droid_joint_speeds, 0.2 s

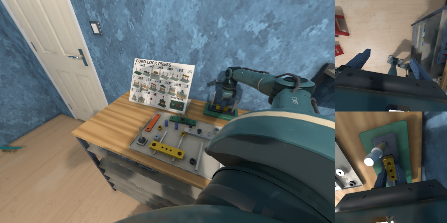R joints 53 86 -64 53 94 -81 -59, 323 -718 878, 0 0 -100, 43 -90 0, 24. L joints 97 75 -78 129 94 -99 63, 365 300 1037, 17 3 -99, 17 -99 0, 110. Torso joints 376. Base. Head -42 38. Camera 94 -58 1317, 58 -53 -62, -67 -74 0

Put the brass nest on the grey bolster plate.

[-0.03, -0.03, -0.01, -0.03, 0.01, 0.04, 0.00, 1.00, 0.00, 0.00, 0.00, 0.00, 0.00, 0.00, 0.00, 0.00, 0.000, 0.000, 0.000, 0.00, 0.00, 0.00]
